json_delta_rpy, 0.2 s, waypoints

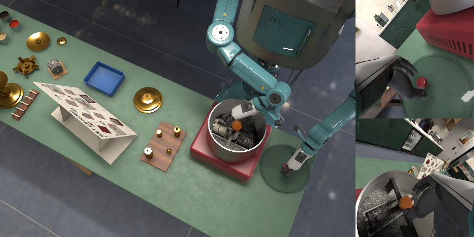R 479 -7 281, 0 0 -100, 50 -87 0, 58, tips 15 10 125, 21 83 126, 4 83 125. L 467 271 54, 0 0 -100, -99 15 0, 55, tips 15 -11 125, 21 -82 126, 5 -82 126. Base. Camera 986 9 1360, -35 -20 -92, -46 89 -2

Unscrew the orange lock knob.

{"right": {"position": {"x": 0.0, "y": 0.0, "z": -3.4}, "grip": 0.61, "thumb": {"thumb_x": 0.2, "thumb_y": -0.2, "thumb_z": 0.0}, "index": {"index_x": 0.0, "index_y": -0.7, "index_z": 0.1}, "middle": {"middle_x": 0.0, "middle_y": -0.2, "middle_z": 0.1}}, "left": {"position": {"x": 0.3, "y": -0.5, "z": 32.7}, "rotation": {"roll": 0.0, "pitch": 0.0, "yaw": -0.8}, "thumb": {"thumb_x": 0.2, "thumb_y": 0.2, "thumb_z": -0.1}, "index": {"index_x": 0.0, "index_y": -0.2, "index_z": 0.0}, "middle": {"middle_x": 0.0, "middle_y": -0.1, "middle_z": 0.0}}}
